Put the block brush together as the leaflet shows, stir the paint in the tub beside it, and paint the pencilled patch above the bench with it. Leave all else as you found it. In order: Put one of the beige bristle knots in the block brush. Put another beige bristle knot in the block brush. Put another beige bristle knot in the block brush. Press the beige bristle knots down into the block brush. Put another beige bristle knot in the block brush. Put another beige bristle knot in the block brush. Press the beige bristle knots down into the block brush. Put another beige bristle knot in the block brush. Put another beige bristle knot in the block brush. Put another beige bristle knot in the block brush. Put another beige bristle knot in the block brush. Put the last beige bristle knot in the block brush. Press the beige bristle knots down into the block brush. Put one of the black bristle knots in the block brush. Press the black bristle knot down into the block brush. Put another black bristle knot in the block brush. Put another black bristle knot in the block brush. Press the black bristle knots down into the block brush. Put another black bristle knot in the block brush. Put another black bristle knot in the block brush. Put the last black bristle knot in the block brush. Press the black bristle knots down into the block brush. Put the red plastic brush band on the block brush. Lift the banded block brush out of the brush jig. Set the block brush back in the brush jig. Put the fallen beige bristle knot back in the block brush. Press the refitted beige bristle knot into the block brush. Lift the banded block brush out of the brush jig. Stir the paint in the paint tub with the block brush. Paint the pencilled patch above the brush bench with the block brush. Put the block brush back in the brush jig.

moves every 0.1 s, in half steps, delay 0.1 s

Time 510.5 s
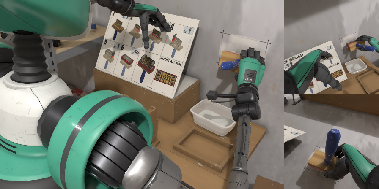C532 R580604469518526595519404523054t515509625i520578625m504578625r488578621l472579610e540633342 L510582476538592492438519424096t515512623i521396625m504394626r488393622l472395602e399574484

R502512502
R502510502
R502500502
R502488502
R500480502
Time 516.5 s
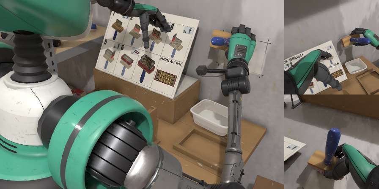C532 R572587476518527595519405523054t516508625i521578625m504578625r488578621l472579610e541631350 L510582476538592492438519424096t515512623i521396625m504394626r488393622l472395602e399574484

R500506500t498528496m501494498
R500514500
R500520502
R500516502
R502504502t500529496r500497499
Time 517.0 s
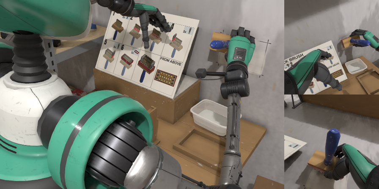C532 R572590476518526595519405523054t515509624i521578625m504578625r488578621l472579610e540633350 L510582476538592492438519424096t515512623i521396625m504394626r488393622l472395602e399574484

R502488502
R502480502
R500480502
R500494502t500530495i500486497
R500506500
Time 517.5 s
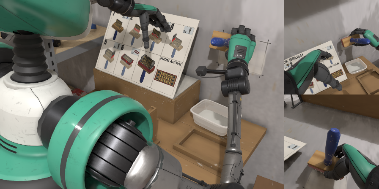C532 R572588476518527595520405524054t515508625i521578625m504578624r488578621l472579610e541632350 L510582476538592492438519424096t515512623i521396625m504394626r488393622l472395602e399574484

R500516502
R500518502
R500506502t501531495i500485498
R500490500
R500480500t502531495
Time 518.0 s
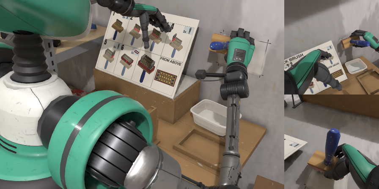C532 R572590476518526595519405523054t515509625i521578625m504578624r488578621l472579610e540633350 L510582476538592492438519424096t515512623i521396625m504394626r488393622l472395602e399574484

R502476500
R509484493
R517494488
R522498483
R522500483
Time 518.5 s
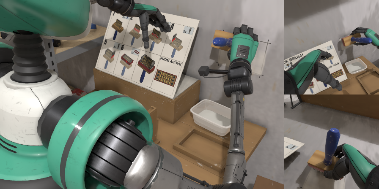C532 R574587474518527595519405523054t516509625i521578625m505578624r488578621l472579610e542630349 L510582476538592492438519424096t515512623i521396625m504394626r488393622l472395602e399574484

R522498483
R520498485
R522498485
R520500485
R515506490t500530495i499485497
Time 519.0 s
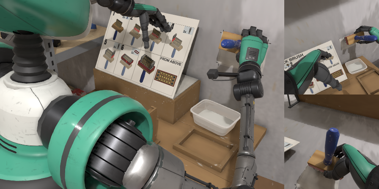C532 R580587470518526595519405523054t517509625i521578626m505578624r488578620l472579610e545627343 L510582476538592492438519424096t515512623i521396625m504394626r488393622l472395602e399574484

R506514497
R502518500
R500518502
R500504502
R500490502
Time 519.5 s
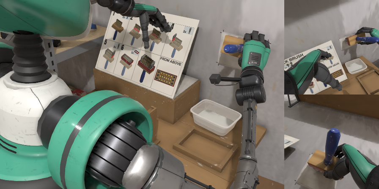C532 R581591469518526595519405523054t516509625i521578625m505578624r488578620l472579610e545627342 L510582476538592492438519424096t515512623i521396625m504394626r488393622l472395602e399574484

R500478502
R500478502
R500492502
R500508502
R500516500
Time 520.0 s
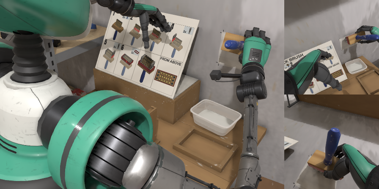C532 R581588469518527595519405523054t517509625i521578625m505578624r488578620l472579610e545626342 L510581476538592492438519424096t515512623i521396625m504394626r488393622l472395602e399574484

R500518500
R498504502
R498488500
R498478500
R500480500
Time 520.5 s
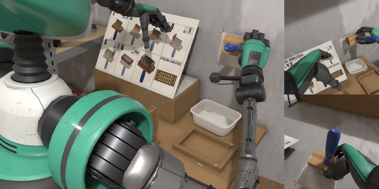C532 R581588469518527595519405523054t516509625i521578625m504578624r488578621l472579610e545627342 L510582476538592492438519424096t515512623i521396625m504394626r488393622l472395602e399574484

R500494500
R500510500
R500520500
R500520500
R500512500
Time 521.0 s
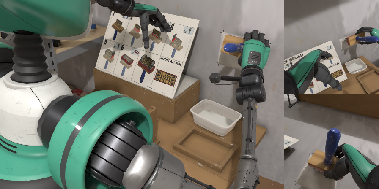C532 R581591469518526595519405523054t516509625i521578625m505578624r488578621l472579610e544628342 L510582476538592492438519424096t515512623i521396625m504394626r488393622l472395602e399574484

hold
hold
hold
hold
R500498502
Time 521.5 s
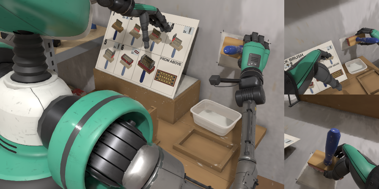C532 R581591469518526595519405523054t516509625i521578625m505578624r488578621l472579610e544628342 L510582476538592492438519424096t515512623i521396625m504394626r488393622l472395602e399574484

hold
hold
R491502491
R482504482
R475506477496500503500
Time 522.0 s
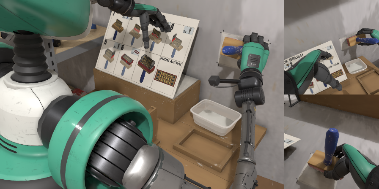C532 R580592468518527595519405523054t516509625i521578625m504578624r488578620l472579610e544628342 L510582476538592492438519424096t515512623i521396625m504394626r488393622l472395602e399574484

R471506478491500507500
R469510478487500510500
R469516478487500510500
R469524482485500512500
R470530486484500514500e499500476
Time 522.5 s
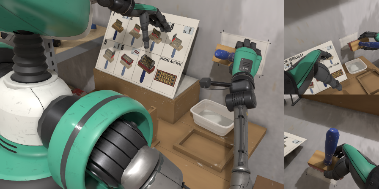C532 R572596462516536592526409532054t516509625i521578625m504578624r488578620l472579610e541631335 L510582476538592492438519424096t515512623i521396625m504394626r488393622l472395602e399574484

R470536490484500514500
R475538491483500512500
R477540495483498512500
R480542499483498512500
R482542504483500512500
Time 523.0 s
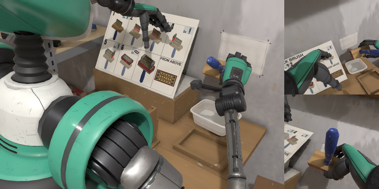C532 R565607460510552585537419545054t516509625i521578625m504578624r488578620l472579610e540632330 L510582476538592492438519424096t515512623i521396625m504394626r488393622l472395602e399574484

R485538506485500512500
R489536508487500510500
R493530507489500509500
R496516503
R498504500
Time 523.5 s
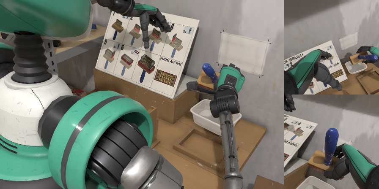C532 R562617462504562578544429554054t516509625i521578625m504578624r488578620l472579610e540632331 L510582476538592492438519424096t515512623i521396625m504394626r488393622l472395602e399574484

hold
hold
B497500500
B486500500
B471500500
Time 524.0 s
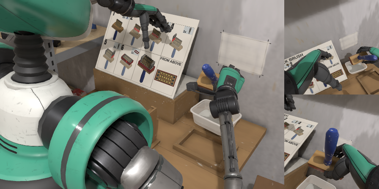C532 R562618461504562578544429554054t516509625i521578625m504578624r488578620l472579610e540632331 L510582476538592492438519424096t515512623i521396625m504394626r488393622l472395602e399574484

B457500500
B447500499
B441500499
B442500500
B447500500
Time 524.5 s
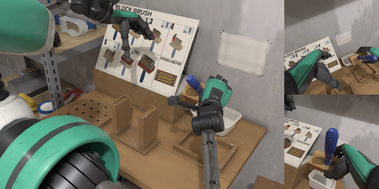C532 R545617440505562578544428554054t516509625i521578625m504578624r488578620l472579610e526632313 L494581454538592492437519424096t515512623i521396625m504394626r488393622l472395602e385574466

B456500500
B469500500
B485500500
hold
hold
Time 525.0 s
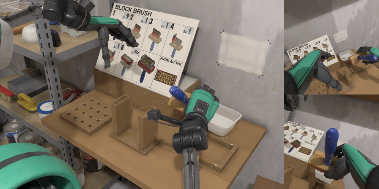C532 R535617427505562578544428554054t516509625i521578625m504578624r488578620l472579610e513632297 L483581441539592492438520424096t515512623i521396625m504394626r488393622l472395602e372574451

hold
hold
hold
hold
hold
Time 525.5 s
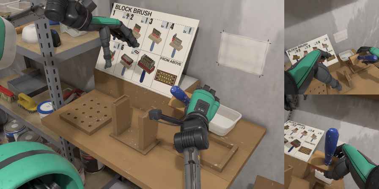C532 R535617428505562578544428554054t516509625i521578625m504578624r488578620l472579610e513632297 L483581442538592492437519424096t515512623i521396625m504394626r488393622l472395602e372574451

hold
Rt502530495m499494499r500498500
hold
R499492496503498506500 L496500499496500497500t500496502i500504501m500504500r500504500l500503502
R503482490506492517500 L494502497486502486500i500505501m500505500r500505500
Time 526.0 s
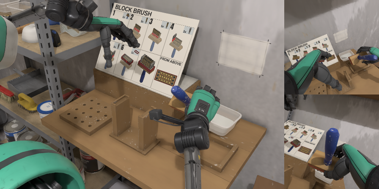C532 R535617428504562578545429554054t516509625i521578625m504578625r488578621l472579610e513632298 L484582442538592492437519424096t515512623i521396625m504394626r488393622l472395602e372574451

R506472485508488529500 L490506497477502479500t500495501i500504500r500505500l500504502
R504466483511486535500 L487508496473504475500i500498499m500499500r500503500
R500466484511486535500 L489508495473504475500t500493502i500496499m500501500r500502500l500502501
R494468485511486535500 L489510493472504473500t500499500i500492498r500501500l500497499
R490472485511486535500 L491510493472504473500t500499500i500495498m500500499l500500501
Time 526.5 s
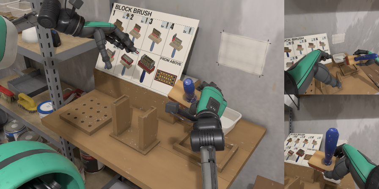C532 R535609424477552582558439554054t516509625i520578625m503578625r488578621l472579610e520621291 L482583440557577470439514422089t515505625i521402627m504398626r488400622l472399604e361583451

R486474486511486535500 L491510493473504475500t500490501i500499500m500501500
R482476486511486535500 L493508493473504475500t500479502i500508502m500504501
R480478488511486535500 L493510493473502475500t500503499i500499500m500502500l500497499
R480480488511486535500t501529496m501494499 L495510493472502473500t500504499i500501500m500501500l500500501e462520489
R477482491511486535500 L495512493472504473500t500514497i500494498l500496498
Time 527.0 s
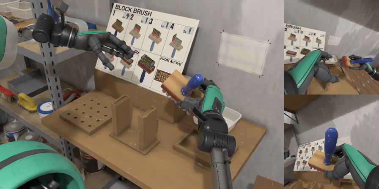C532 R530603421455535582567453557054t516509624i520578625m503578625r488578621l472579610e523612286 L481585438569555453439509421079t515496626i521402627m504401626r488400622l472399604e353590449

R473484491511484537500 L497512492473504475500t500505499i500497499l500502501
R471484492511484537500 L497510494475504475500t500505499i500499499
R470488490511486535500 L499512492475504475500
R469488492511486535500 L499512490473502475500
R469490492511486535500 L501512490473502475500
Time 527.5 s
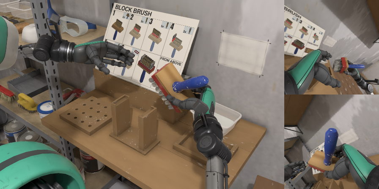C532 R522598418436506577572471563054t515509625i520578625m504578625r488579621l472579610e516626288 L480587436577522440438503421090t515506624i521401625m504401626r488400622l472402606e345597446

R467490494511486535500t503530495 L503512490472504473500
R465492496511486535500 L503510492477504477500
R466494498511484535500 L501506496486502488500
R467494498511484535500
R467494498511486535500
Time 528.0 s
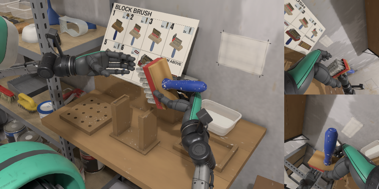C532 R513595417429478567570488570054t516509625i520578625m504578625r488578621l472579610e507637292 L481588434577500437437500423090t515506624i521401625m504401626r488400622l472402606e345604444

R466496498511486535500
R464498499511486535500 L498500500
R467498498510488531500t502529496
hold
Re498498500
